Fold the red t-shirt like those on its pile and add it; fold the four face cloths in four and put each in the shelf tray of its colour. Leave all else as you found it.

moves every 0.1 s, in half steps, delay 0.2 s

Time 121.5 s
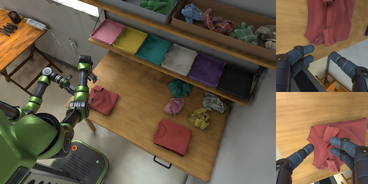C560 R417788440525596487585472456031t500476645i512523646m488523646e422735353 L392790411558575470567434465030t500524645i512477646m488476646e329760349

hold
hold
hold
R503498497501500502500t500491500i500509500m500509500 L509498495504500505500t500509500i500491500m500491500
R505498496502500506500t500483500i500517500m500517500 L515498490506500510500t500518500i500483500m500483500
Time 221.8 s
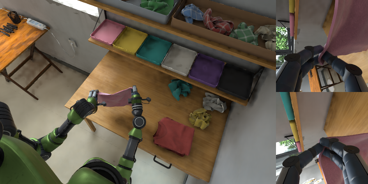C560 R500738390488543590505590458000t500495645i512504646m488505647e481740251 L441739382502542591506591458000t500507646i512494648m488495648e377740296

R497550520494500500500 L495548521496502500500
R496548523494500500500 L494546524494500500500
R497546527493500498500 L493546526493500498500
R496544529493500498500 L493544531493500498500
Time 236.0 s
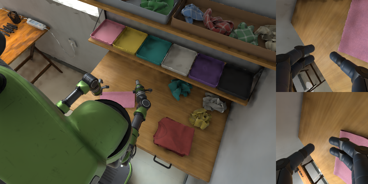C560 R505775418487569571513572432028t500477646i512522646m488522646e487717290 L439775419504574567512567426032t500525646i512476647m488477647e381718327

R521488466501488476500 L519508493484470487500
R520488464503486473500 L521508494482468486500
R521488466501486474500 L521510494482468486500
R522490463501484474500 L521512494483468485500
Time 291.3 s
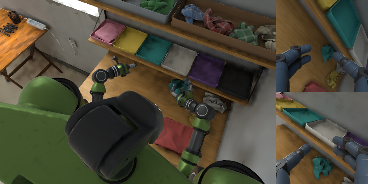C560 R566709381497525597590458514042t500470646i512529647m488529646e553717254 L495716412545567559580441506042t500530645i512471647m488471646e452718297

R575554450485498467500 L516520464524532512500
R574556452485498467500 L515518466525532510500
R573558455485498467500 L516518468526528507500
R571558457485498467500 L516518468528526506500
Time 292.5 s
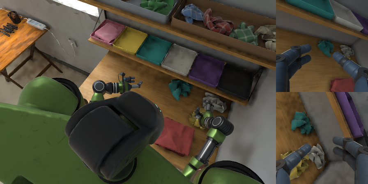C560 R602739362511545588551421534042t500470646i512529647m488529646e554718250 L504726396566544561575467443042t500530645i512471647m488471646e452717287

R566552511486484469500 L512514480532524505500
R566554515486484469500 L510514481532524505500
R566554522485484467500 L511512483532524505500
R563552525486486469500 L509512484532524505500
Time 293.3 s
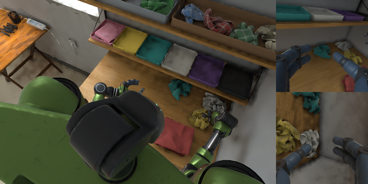C560 R623758367513555583514416553042t500470646i512529647m488529646e564715262 L508731390580526554557497418042t500530645i512471647m488471646e452718288

hold
hold
hold
hold
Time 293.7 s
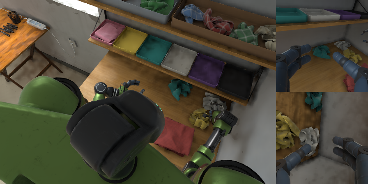C560 R625760368513556582509417555042t500470646i512529647m488529646e565715265 L509731390582524552554500416042t500530645i512471647m488471646e452718289

hold
hold
R497498499 L498500501
L496500501
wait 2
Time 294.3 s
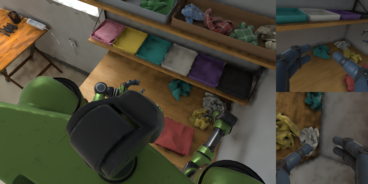C560 R625760368514556582509417555042t500470646i512529647m488529646e565715265 L509731390582525552554500416042t500530645i512471647m488471646e452718289

hold
L499500498
R499508498e501508502 L499508498e501508502
R499522498e501522502 L499522498e501524502
R499540498e501540502 L499540498e501540502
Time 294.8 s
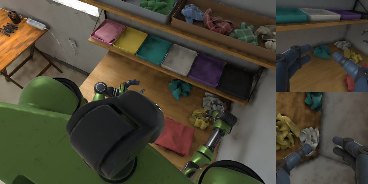C560 R625760368514556582509417555042t500470646i512529647m488529646e565715265 L508731390582525552554500416042t500530645i512471647m488471646e452718289

R500556500e501550502 L499556498e501550502
R500562500e501552502 L499562498e501554502
R497560499e501552502 L499562498e501554502
R497552499e501552502 L499554498e501552502
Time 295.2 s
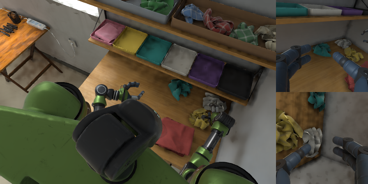C560 R625767368514556582509417555042t500470646i512529647m488529646e565720265 L508739390582525552554500416042t500530645i512471647m488471646e452723289

R497550499e501552502 L499550498e501552502
R499550498e501552502 L499550498e501552502
R499550498e501552502 L499550498e501552502
R499546498e501552502 L499546498e501552502
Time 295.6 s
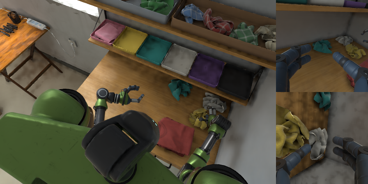C560 R625777368514556582509417555042t500470646i512529647m488529646e565729265 L508748390582525552554500416042t500530645i512471647m488471646e452732289

R499534498e501550502 L499534498e501550502
hold
hold
hold
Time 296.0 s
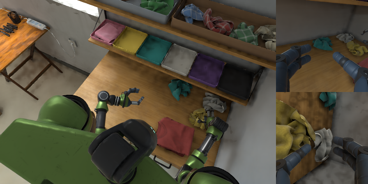C560 R625784368514556582509417555042t500470646i512529647m488529646e565738265 L508756390582525552554500416042t500530645i512471647m488471646e452741290

hold
hold
R501502504499496496500
R503504507495492493500
R506508515494484490500
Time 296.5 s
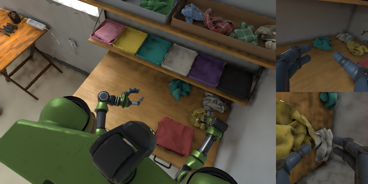C560 R625784368514556582509417555042t500470646i512529647m488529646e565740265 L508756390582525552554500416042t500530645i512471647m488471646e452743289

R506510521492480486500
R508512525492476484500
R508512525492476484500
R509512524492474484500
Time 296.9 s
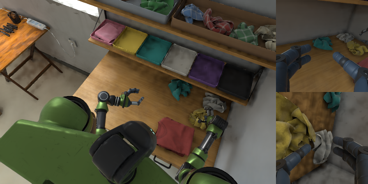C560 R626786371510558581499419558042t500470646i512529647m488529646e567739267 L508756390581525552554500416042t500530645i512471647m488471646e452743289

R509512524492474484500
R509514524491474482500
R508512525491476482500
R508514525491476482500
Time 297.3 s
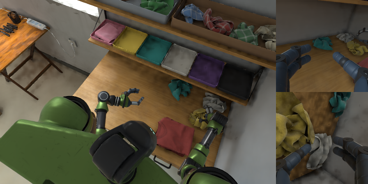C560 R628789376503561579482423561042t500470646i512529647m488529646e570737273 L508756390581525552554500416042t500530645i512471647m488471646e452743289

R508510525492476484500
R508510521492480486500
R506506515494484490500
R503510507
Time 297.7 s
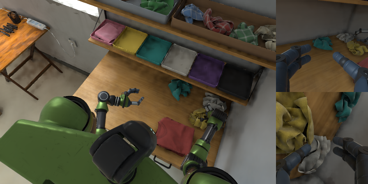C560 R629791380498565576466428561042t500470646i512529647m488529646e573734278 L508756390581525552554500416042t500530645i512471647m488471646e452743289

R500514504499496496500
R498520501
R498522501
R498520501
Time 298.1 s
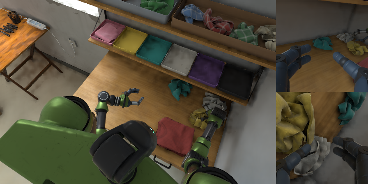C560 R630793382497567574460431560042t500470646i512529647m488529646e575732281 L508756390581525552554500416042t500530645i512471647m488471646e452743289

R498520501
R497520503
R497520503
R497518508
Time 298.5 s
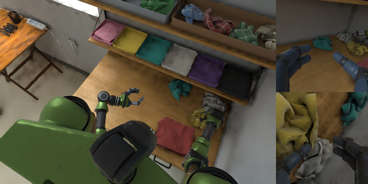C560 R629797382497567574460431560042t500470646i512529647m488529646e575732282 L508756390581525552554500416042t500530645i512471647m488471646e452743289

R494516511
R492510514
R491506516
R492502518
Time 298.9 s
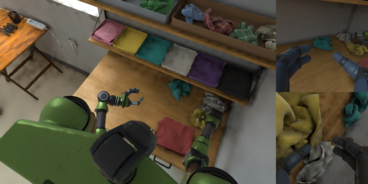C560 R629801384497567574460431560042t500470646i512529647m488529646e576731283 L508756390581525552554500416042t500530645i512471647m488471646e452743289

R492502518
hold
R496500506
hold
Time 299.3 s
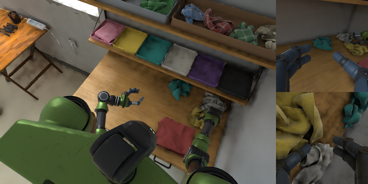C560 R628802387497567574460431560042t500470646i512529647m488529646e577729286 L508756390581525552554500416042t500530645i512471647m488471646e452743289

hold
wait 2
R498502494498498501500
R495506491494498500500
R494512490491496499500
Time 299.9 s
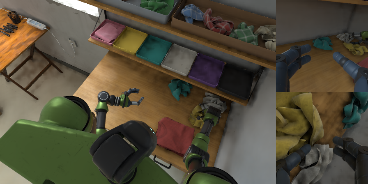C560 R627802388497567574460431560042t500470646i512529647m488529646e577729287 L508756390581525552554500416042t500530645i512471647m488471646e452743289

R493514494489494500500
R493514498
R491512505494496500500
R490510508
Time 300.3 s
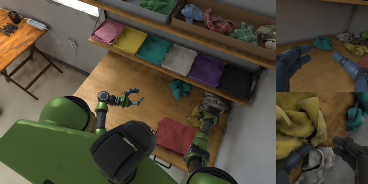C560 R627804387495571571458434563042t500470646i512529647m488529646e577728288 L508756390581525552554500416042t500530645i512471647m488471646e452743289

R492508512
R491506514
R491504516
R489500517
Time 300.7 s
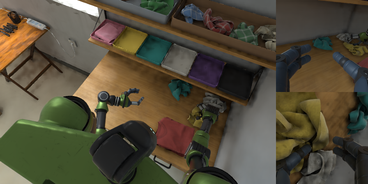C560 R625806388494572569457436564042t500470646i512529647m488529646e578726291 L508756390581525552554500416042t500530645i512471647m488471646e452743289

R489498517
hold
hold
hold
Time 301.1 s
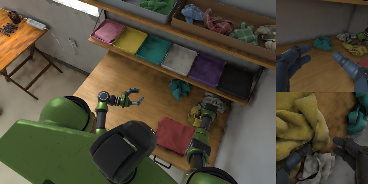C560 R624806391494572569457436564042t500470646i512529647m488529646e578724294 L508756390581525552554500416042t500530645i512471647m488471646e452743289

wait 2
Rt500505500i500495500m500496500
hold
Rt500505500i500495500m500496500
Rt500505500i500495500m500496500
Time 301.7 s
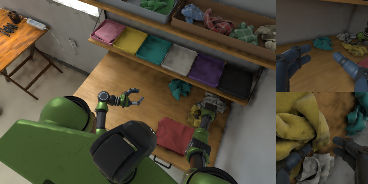C560 R623806392494572569457436564040t500471646i512528647m488528646e578724294 L508756390582525552554500416042t500530645i512471647m488471646e452743289

Rt500505500i500495500m500496500
Rt500505500i500495500m500496500
Rt500505500i500495500m500496500
Rt500505500i500495500m500496500
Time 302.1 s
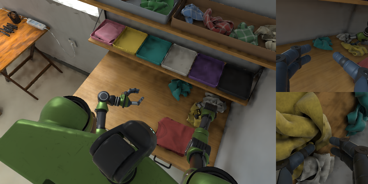C560 R623806392494572569457436564027t500478646i512521647m488523646e578724294 L508756390581525552554500416042t500530645i512471647m488471646e452743289

Rt500505500i500495500m500496500
Rt500505500i500495500m500496500
Rt500505500i500495500m500496500
Rt500505500i500495500m500496500
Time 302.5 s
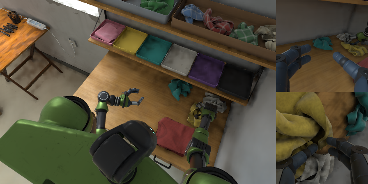C560 R623806392494572569457436564016t500484646i512516647m488518646e578724294 L508756390582525552554500416042t500530645i512471647m488471646e452743289

Rt500505500i500495500m500496500
Rt500505500i500495500m500496500
Rt500505500i500495500m500496500
Rt500505500i500495500m500496500
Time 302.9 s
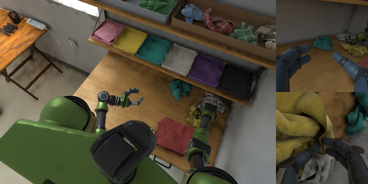C560 R623806392494572569457436564005t500490646i512510647m488514646e578724294 L508756390582525552554500416042t500530645i512471647m488471646e452743289

Rt500506500i500494500m500496501
Ri500493499m500496500
Rt500505499m500495500
Rt500503499i500495498m500494500
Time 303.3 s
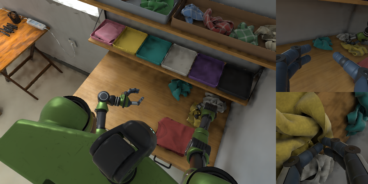C560 R623806392494572569457436564000t500494646i512507648m488509647e578724294 L508756390582525552554500416042t500530645i512471647m488471646e452743289

Rm500495500
Rm500494500
Rt500509496i500491496m500496498
Rt500514493i500486494m500492495
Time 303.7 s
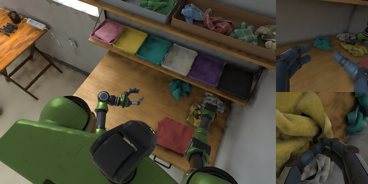C560 R623806392494572569457436564000t500495647i512507649m488504647e578724294 L508756390582525552554500416042t500530645i512471647m488471646e452743289

Rt500519490i500482492m500489493
hold
Ri500486493
hold
Rt500511493i500490494m500492496
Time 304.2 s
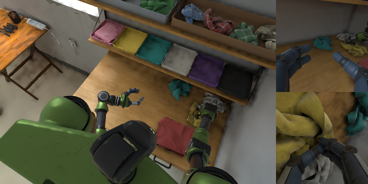C560 R623806392494572569457436564000t500499645i512503647m488503646e578724294 L508756390582525552554500416042t500530645i512471647m488471646e452743289

Rt500497498i500503498m500504499
Rt500482500i500515499m500517500
Rt500479501i500521500m500518501
Rt500479501i500520501m500518501
hold
Rt500493500
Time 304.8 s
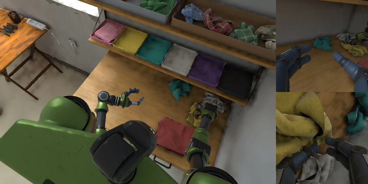C560 R623806392494572569457436564019t500482645i512518646m488518646e578724294 L508756390582525552554500416042t500530645i512471647m488471646e452743289

Rt500496500i500502500
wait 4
R499494496t500504500i500495500m500496500
R499488496
R495480493t500504500i500496500
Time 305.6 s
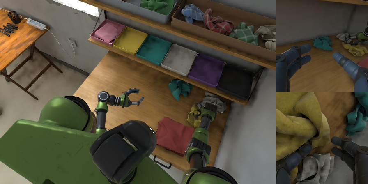C560 R623806392494572569457436564037t500472645i512526647m488526647e578724294 L508756390582525552554500416042t500530645i512471647m488471646e452743289

R495472491
R494470490t500507498i500494498m500494498
R494468490t500502500i500498500m500498500
R492470486t500500501i500501500m500501500
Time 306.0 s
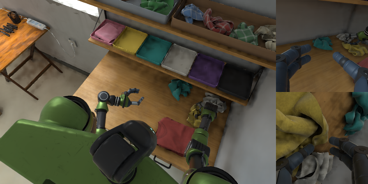C560 R623804391494572569457436564028t500476645i512522647m488522646e577726292 L508756390582525552554500416042t500530645i512471647m488471646e452743289

R492472484m500503501
R488476481
R485480478
R481488477
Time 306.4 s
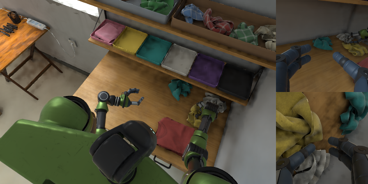C560 R622799389494572569457436564026t500478646i512521646m488521646e575728289 L508756390582525552554500416042t500530645i512471647m488471646e452743289

R478494476
R476500477
R474502478
R473504480
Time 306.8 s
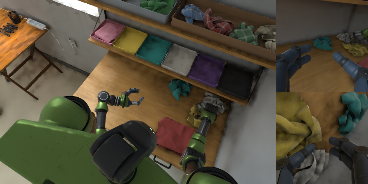C560 R619796386494572569457436564027t500478646i512521646m488521646e572732284 L508756390582525552554500416042t500530645i512471647m488471646e452743289

R473506485
R477512492
R483520500
R490524506
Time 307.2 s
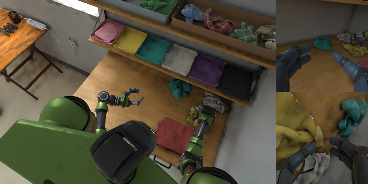C560 R615797383494572569457436564027t500478646i512521646m488521646e569734280 L508756390582525552554500416042t500530645i512471647m488471646e452743289

R493528509
R496526512
R497524514
R497518514
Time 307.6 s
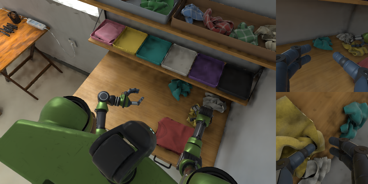C560 R613801383494572569457436564027t500478646i512521646m488521646e568734280 L508756390581525552554500416042t500530645i512471647m488471646e452743289

R499514513
hold
hold
hold
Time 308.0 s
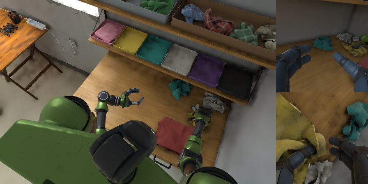C560 R612805386494572569457436564027t500478646i512521646m488521646e570732284 L508756390581525552554500416042t500530645i512471647m488471646e452743289

hold
Rt500505500i500496500m500496500
Rt500506500i500495500m500495500
Rt500506500m500495500
Rt500506500i500495500m500495500
Rt500506500i500495500m500495500
